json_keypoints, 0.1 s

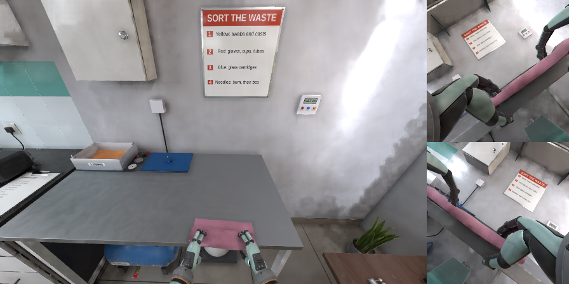R 382 -95 3, 66 31 -68, 71 4 70, 42, tips 12 10 104, 17 66 105, 3 65 105. L 382 49 2, 67 -29 -69, -71 3 -70, 44, tips 12 -11 105, 18 -68 106, 4 -67 106. Base. Head 1 27. Camera 106 2 599, 87 2 -50, 2 -100 0
{"right": {"points": [302.8, -132.3, 84.6, 360.0, -96.1, -19.3, 404.2, -93.6, 24.7], "thumb": [12.5, 10.5, 104.4], "index": [17.5, 65.6, 104.6], "middle": [3.1, 65.3, 104.8]}, "left": {"points": [301.8, 83.4, 84.0, 359.1, 49.8, -20.9, 404.5, 47.9, 23.9], "thumb": [12.4, -10.9, 104.6], "index": [18.1, -68.0, 105.8], "middle": [4.0, -66.6, 105.5]}, "base": [0.0, 0.0, 0.000], "head": [0.025, 0.473]}

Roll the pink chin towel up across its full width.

{"right": {"points": [302.4, -132.0, 88.3, 365.2, -95.6, -11.5, 404.3, -93.3, 30.5], "thumb": [12.5, 13.2, 104.4], "index": [17.5, 64.5, 105.6], "middle": [3.3, 64.0, 104.8]}, "left": {"points": [300.6, 82.9, 87.3, 363.9, 48.4, -13.0, 403.6, 46.9, 29.6], "thumb": [12.4, -13.6, 104.6], "index": [18.1, -66.1, 105.8], "middle": [4.0, -64.3, 105.5]}, "base": [0.0, -0.3, 0.000], "head": [0.027, 0.474]}
